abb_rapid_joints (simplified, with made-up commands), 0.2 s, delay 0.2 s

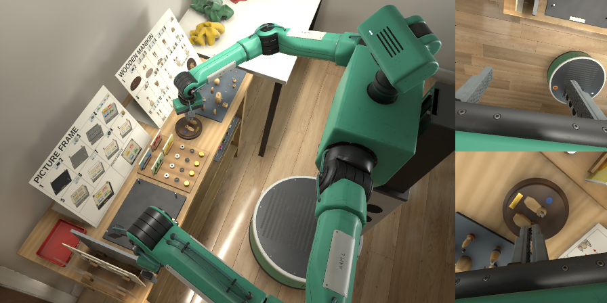R joints 69 15 -83 73 -110 85 102, 654 -33 64, 0 0 -100, 70 71 0, 4. L joints 11 104 -3 106 105 -94 15, 436 564 365, 0 0 -100, 0 -100 0, 110. Torso joints 649. Base. Camera 245 717 1252, 15 -48 -86, -93 -36 4
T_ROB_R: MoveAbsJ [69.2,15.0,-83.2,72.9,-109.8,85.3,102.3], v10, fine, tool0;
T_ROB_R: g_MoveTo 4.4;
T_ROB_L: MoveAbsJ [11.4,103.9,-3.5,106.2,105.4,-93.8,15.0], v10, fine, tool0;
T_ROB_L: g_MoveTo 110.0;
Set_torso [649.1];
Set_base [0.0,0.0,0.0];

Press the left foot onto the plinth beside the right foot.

T_ROB_R: MoveAbsJ [68.5,14.7,-83.3,72.0,-110.0,84.7,102.6], v30, fine, tool0;
T_ROB_R: g_MoveTo 0.0;
Set_base [-0.1,0.2,0.0];
